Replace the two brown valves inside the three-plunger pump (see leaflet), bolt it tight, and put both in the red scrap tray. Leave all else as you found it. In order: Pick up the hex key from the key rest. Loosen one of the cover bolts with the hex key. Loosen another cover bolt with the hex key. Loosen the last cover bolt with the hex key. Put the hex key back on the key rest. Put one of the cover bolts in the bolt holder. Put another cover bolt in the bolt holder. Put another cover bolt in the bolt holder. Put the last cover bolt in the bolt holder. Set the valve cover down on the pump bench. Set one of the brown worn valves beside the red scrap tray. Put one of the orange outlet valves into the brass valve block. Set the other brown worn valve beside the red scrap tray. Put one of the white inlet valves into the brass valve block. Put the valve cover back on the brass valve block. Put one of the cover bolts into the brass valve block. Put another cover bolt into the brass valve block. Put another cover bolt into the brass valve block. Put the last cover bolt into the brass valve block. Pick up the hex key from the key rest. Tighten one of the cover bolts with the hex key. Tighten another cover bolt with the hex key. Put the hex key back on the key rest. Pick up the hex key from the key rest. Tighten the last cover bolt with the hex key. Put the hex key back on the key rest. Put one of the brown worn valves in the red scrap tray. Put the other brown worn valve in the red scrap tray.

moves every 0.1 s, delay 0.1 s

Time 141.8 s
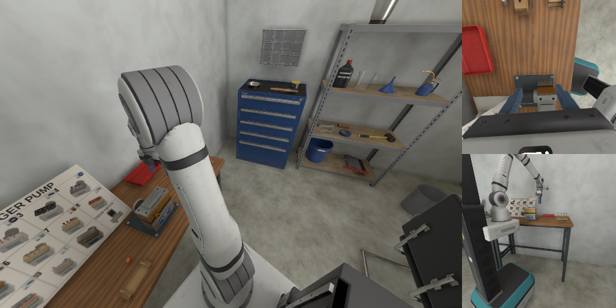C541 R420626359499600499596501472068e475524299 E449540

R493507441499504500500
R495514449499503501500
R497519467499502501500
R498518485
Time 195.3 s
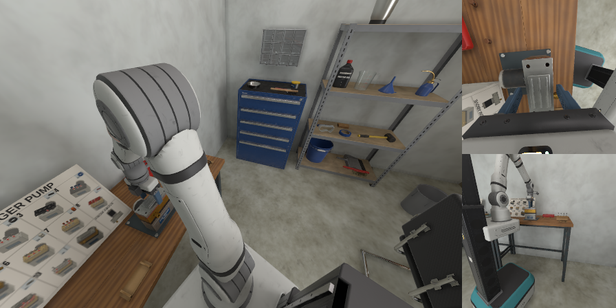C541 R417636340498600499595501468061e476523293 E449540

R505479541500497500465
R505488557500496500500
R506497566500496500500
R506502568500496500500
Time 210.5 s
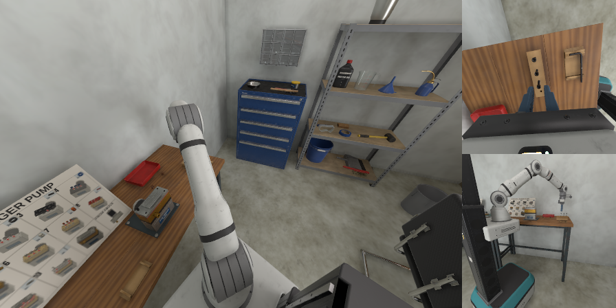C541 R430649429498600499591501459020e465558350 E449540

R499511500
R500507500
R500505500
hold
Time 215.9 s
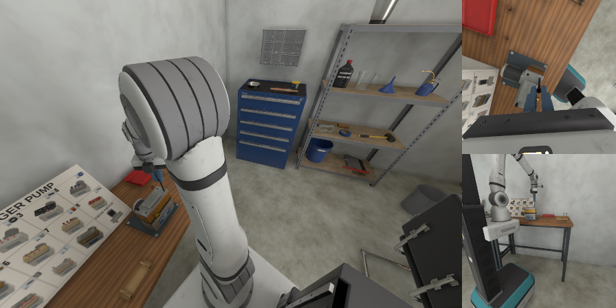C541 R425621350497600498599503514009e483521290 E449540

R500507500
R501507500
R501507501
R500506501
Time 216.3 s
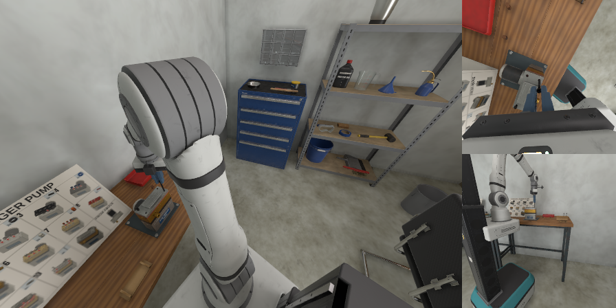C541 R425624350497600498599503514009e482521291 E449540

hold
R500501500
hold
hold
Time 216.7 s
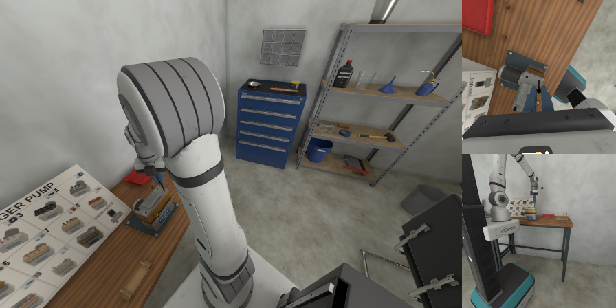C541 R425625350497600498599503514009e482521292 E449540

hold
R500505499
R500511499
R500515499
R500515499
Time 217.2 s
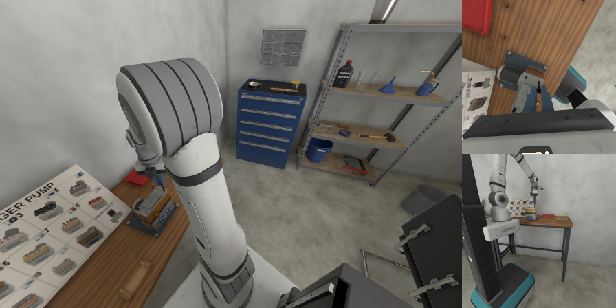C541 R425629350497600498599503514009e481522293 E449540

R499512499
R499509499
R500507500
R501505500
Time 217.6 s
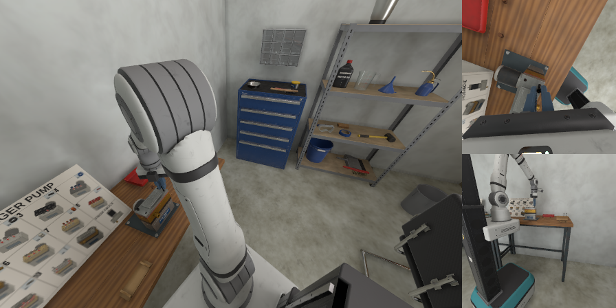C541 R425633350497600498599503514009e479522295 E449540

R500503500
hold
hold
hold
R501504500
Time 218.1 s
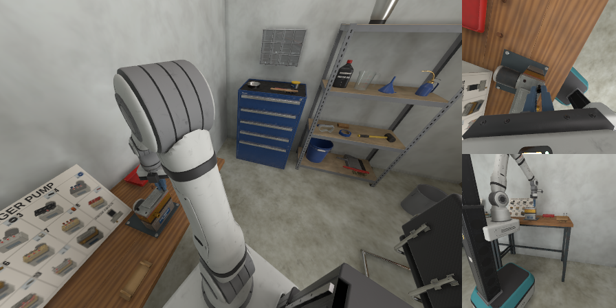C541 R425634350497600498599503514009e479522295 E449540

R501508500
R501509500
R500507500500502500500
R500504500500513500500
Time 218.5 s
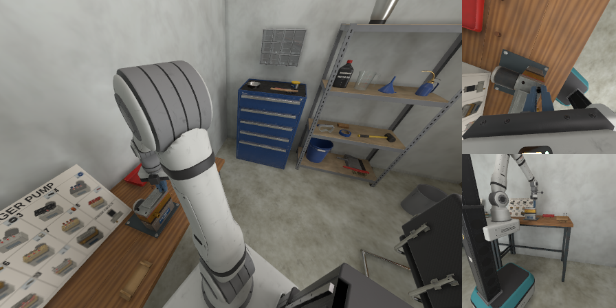C541 R425637350497600498599503513009e477523297 E449540

R501502500500527501500
R501502500500540500500
R501502500500548500500
R501502500500552500500
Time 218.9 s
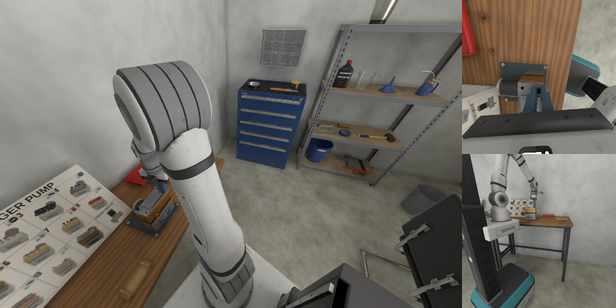C541 R425637350496600500593504465008e477523296 E449540

R501502500500550500500
R501502500500533500500
R501502500500514500500
hold
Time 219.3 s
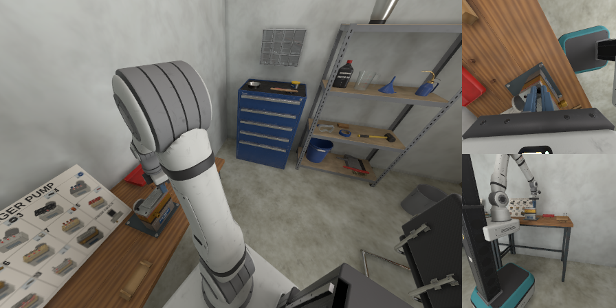C541 R426637350496600502567504426008e478523296 E449540

hold
R500500500
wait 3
R500500500500500500514
R500500500500500500512
hold
hold
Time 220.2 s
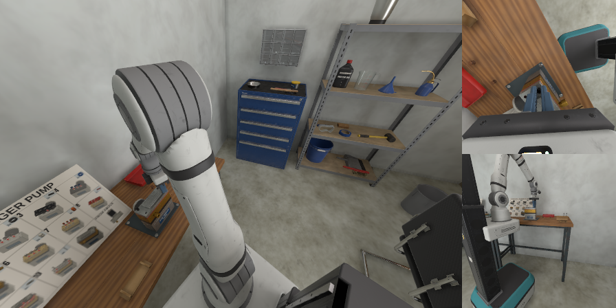C541 R426637350496600501567504426013e478523296 E449540

hold
hold
R500499500
R500492502
R499483505500499500500
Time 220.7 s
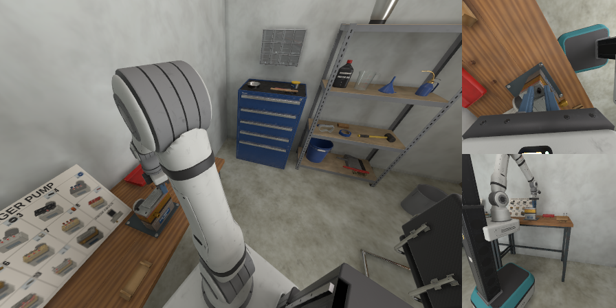C541 R426636350496600501567504426020e478523296 E449540

R501477521500495500500
R503478540500491500500
R505485556499488499500
R506492562499486499500
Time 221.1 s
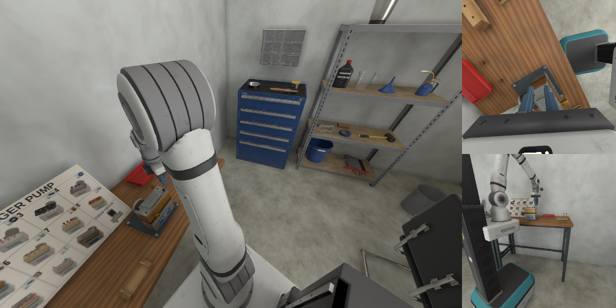C541 R426629361496600501573504432020e477524300 E449540

R505498565500485499500
R505501565500485500500
R505505564500485500500
R505509564501485500500
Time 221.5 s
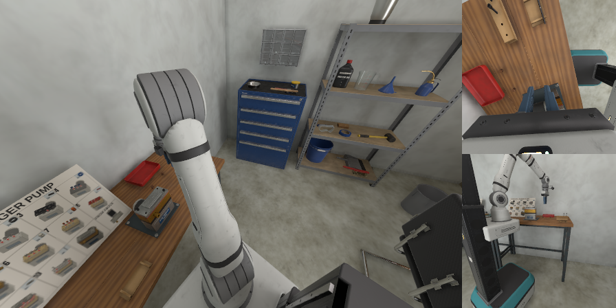C541 R428628387497600499585502448020e472531317 E449540

R506512564501485499500
R507514565501485499500
R506517565501485499500
R506521563501486500500
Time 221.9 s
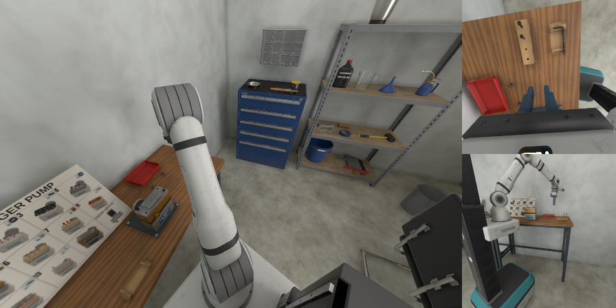C541 R431633412498600498594502467020e468544336 E449540

R505526556501487500500
R505531549500489500500
R503529532501493500500
R501525516501497500500
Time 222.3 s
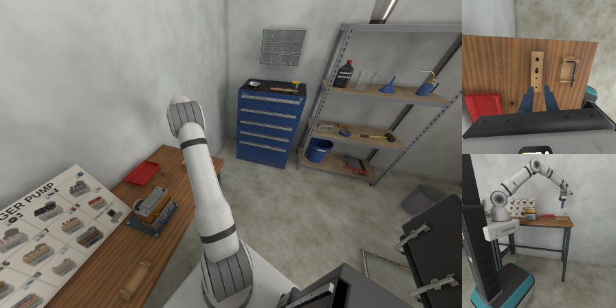C541 R433643434498600497599501484020e466561352 E449540

R499513504
hold
R499501500
hold
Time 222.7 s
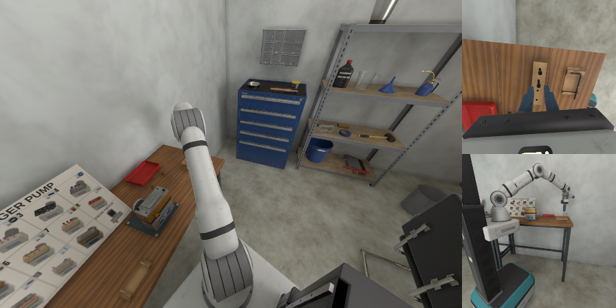C541 R433648436498600498599501485020e466563354 E449540

hold
R500506500
R499512500
R499514501
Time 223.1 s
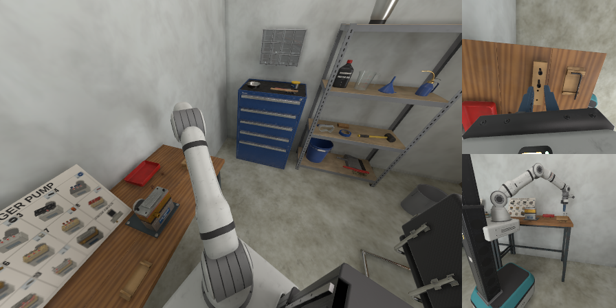C541 R433650436498600498599501485020e466563354 E449540

R499511501
R501507500
R501505499
hold
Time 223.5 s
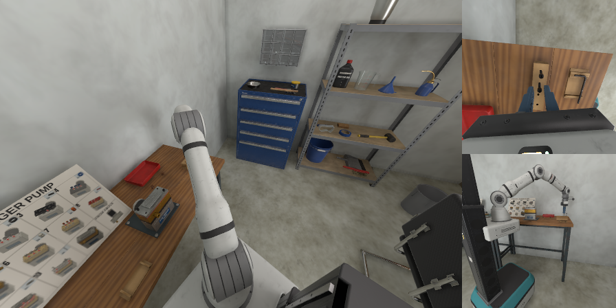C541 R433654436498600498599501485020e465565355 E449540

hold
hold
R500500500500500500480
hold
hold
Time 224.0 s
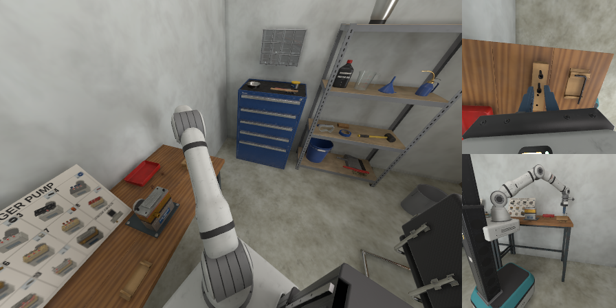C541 R433654436498600498599501485019e465565355 E449540

R500499499
hold
hold
R500498500
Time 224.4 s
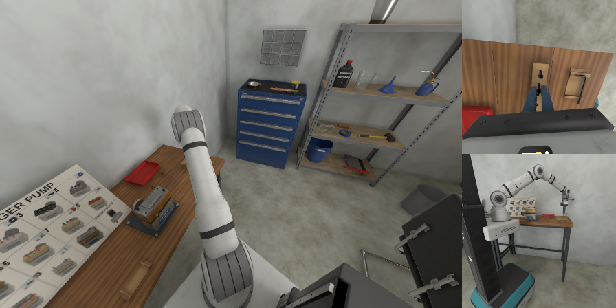C541 R433654436498600498599501485009e465565355 E449540

R500490501
R501481501
R501475500
R500473499
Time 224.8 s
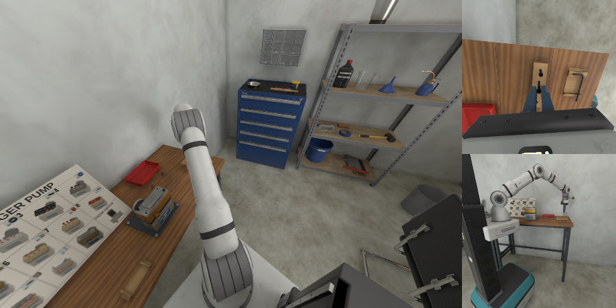C541 R433648436498600498599502485009e466563354 E449540

R499470494500499500500
R498469485500498500500
R496467469500495500500
R494467454500493500500
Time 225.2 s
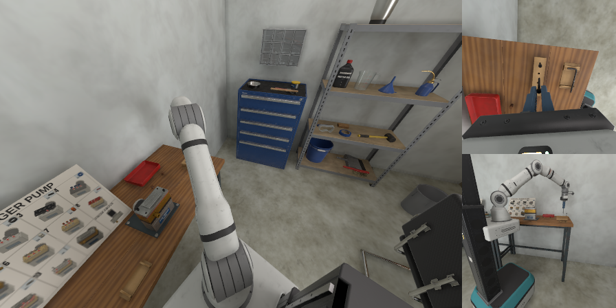C541 R432636430498600499599502488009e467554347 E449540

R491471446499491500500
R489475444499491500500
R489477442499491499500
R491476438499490499500
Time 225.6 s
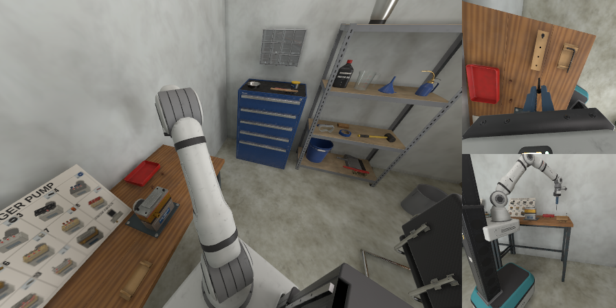C541 R427624405499600499600501502009e469539329 E449540

R492477437499490500500
R492480439499490500500
R492482439499490500500
R492482437500490500500
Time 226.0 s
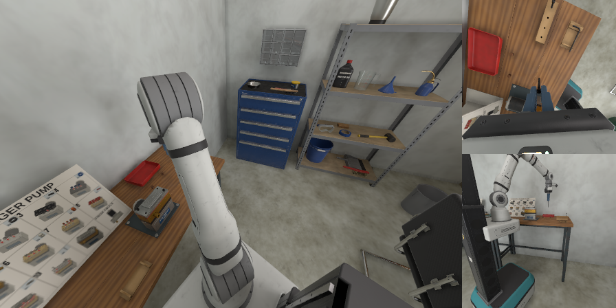C541 R425617383499600498599501514009e474528310 E449540

R494484435500490500500
R494486435499490500500
R492488437499490500500
R489489439499490500500
